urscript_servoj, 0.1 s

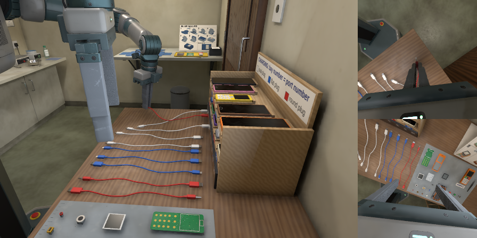R joints -37 124 32 126 -74 67 -127, 465 -355 253, 0 0 -100, 0 -100 0, 128. L joints 79 33 -98 103 82 -87 -151, 542 166 45, -12 11 -99, 68 73 0, 8. Torso joints 757. Camera 524 -717 416, 16 88 -45, 98 -18 0
servoj([-0.6525, 2.1633, 0.5652, 2.2054, -1.2830, 1.1652, -2.2190]) # right
rq_move(0) # right
servoj([1.3805, 0.5683, -1.7150, 1.8051, 1.4292, -1.5120, -2.6320]) # left
rq_move(239) # left
set_torso([0.757])

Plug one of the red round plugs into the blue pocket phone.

servoj([1.3903, 0.5696, -1.6761, 1.7718, 1.4798, -1.5295, -2.4494]) # left
rq_move(255) # left
